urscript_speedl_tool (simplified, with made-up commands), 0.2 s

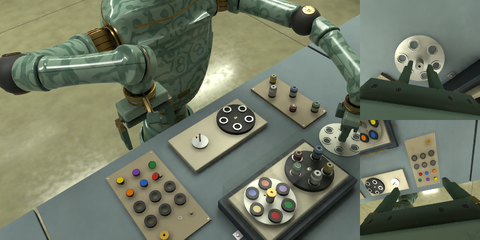R -126 619 525, 0 100 0, -81 0 -59, 110. L 461 878 695, 0 100 0, -42 0 -91, 36. Camera 1764, -6 74 67, 100 8 0

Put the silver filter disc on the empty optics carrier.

right: speedl(in_tool([0.000, 0.000, 0.000, 0.00, 0.00, 0.00]), a=5)
right: rq_move(0)
left: speedl(in_tool([0.003, 0.003, 0.039, 0.01, -0.01, -0.02]), a=5)
left: rq_move(171)
